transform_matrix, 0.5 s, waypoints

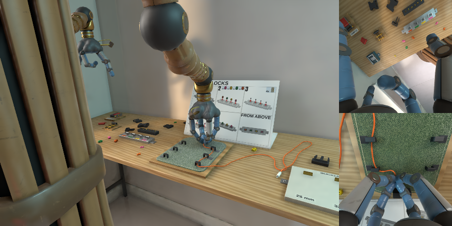R 532 -241 39, 0 1 -100, 86 51 0, 4, tips 0 -12 177, 11 -1 176, 0 12 177, -12 -1 176. L 578 341 344, 0 0 -100, 0 -100 0, 195, tips 0 110 179, 144 0 159, 0 -110 179, 26 0 114. Base. Camera -325 -431 419, 89 36 -27, 36 -93 -8
right matrix: -0.511 0.859 -0.001 0.532 0.859 0.511 0.006 -0.241 0.005 0.002 -1.000 0.039; gripper: 0.004; thumb: 0.000 -0.012 0.177; index: 0.011 -0.001 0.176; middle: 0.000 0.012 0.177; ring: -0.012 -0.001 0.176
left matrix: 1.000 0.000 -0.002 0.578 0.000 -1.000 -0.001 0.341 -0.002 0.001 -1.000 0.344; gripper: 0.195; thumb: 0.000 0.110 0.179; index: 0.144 0.000 0.159; middle: 0.000 -0.110 0.179; ring: 0.026 0.000 0.114
base: 0.000 0.000 0.000

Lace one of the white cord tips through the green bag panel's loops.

right matrix: -0.511 0.859 -0.001 0.533 0.859 0.511 0.006 -0.235 0.006 0.003 -1.000 0.038; gripper: 0.000; thumb: 0.000 -0.009 0.175; index: 0.005 0.000 0.173; middle: 0.000 0.004 0.173; ring: -0.004 0.000 0.172
left matrix: 1.000 0.000 -0.001 0.578 0.000 -1.000 -0.001 0.341 -0.001 0.001 -1.000 0.344; index: 0.146 0.000 0.158
